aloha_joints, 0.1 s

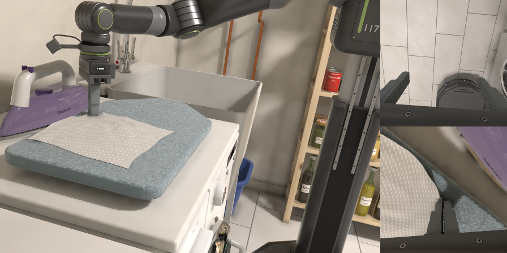R joints 16 63 60 62 -90 24, 442 -661 58, 3 3 -100, -73 -69 -5, 2. L joints 47 11 66 13 -112 7, 641 234 82, 0 0 -100, 0 -100 0, 110. Torso joints 770. Camera 1178 -245 334, -92 -22 -33, -28 95 11
[0.821, 0.183, 1.147, 0.219, -1.947, 0.131, 1.00, 0.280, 1.092, 1.051, 1.080, -1.564, 0.427, 0.02, 0.770]

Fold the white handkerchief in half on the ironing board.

[0.822, 0.183, 1.147, 0.218, -1.948, 0.131, 1.00, 0.266, 1.096, 1.073, 1.079, -1.560, 0.380, 0.00, 0.770]
